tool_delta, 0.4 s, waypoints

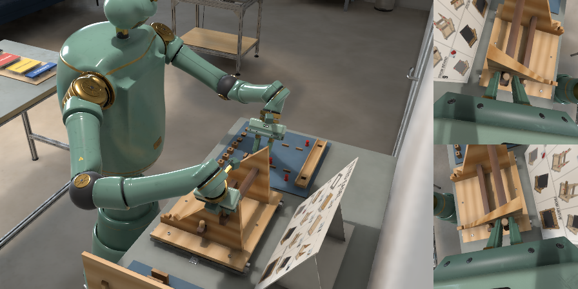R 40 839 920, 21 87 45, 90 0 -43, 14. L 158 854 1173, -21 86 -46, -91 1 42, 26. Base. Camera 1037, 1 56 83, 100 -2 0

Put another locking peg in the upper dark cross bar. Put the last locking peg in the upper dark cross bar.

R494500510500500500486 L500500500 B500500500
